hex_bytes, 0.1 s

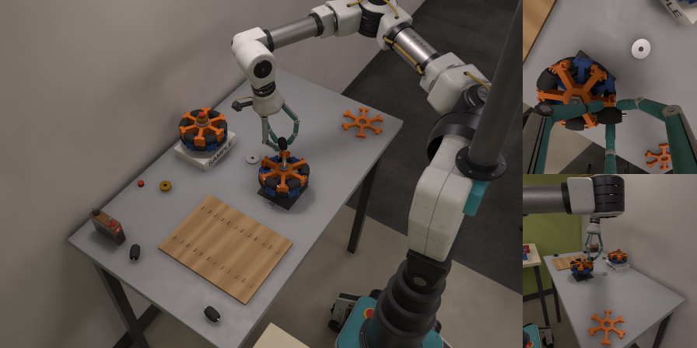R 50 995 970, 22 98 2, 40 -11 91, 26, tips 0 -17 199, 15 9 199, -20 13 200. Base. Camera 1931, 0 76 65, 100 0 0

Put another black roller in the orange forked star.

8307438377EE7DF86EEFD800800800800800800800800800800800800
